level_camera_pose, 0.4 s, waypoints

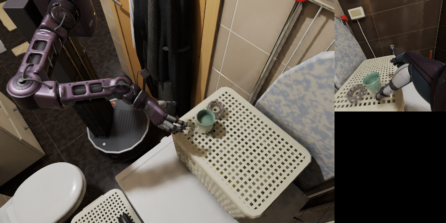R 8 633 367, 80 57 18, 31 -14 -94, 81, tips 13 -10 103, 18 89 104, 3 90 105, -11 90 102, -24 88 86. Camera 1011, -4 86 51, 100 4 0
R502658342580557518531486406081t500500500i500500500m500500500r500500500l500500500

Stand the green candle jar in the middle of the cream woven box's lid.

R519669342580557518531486406081
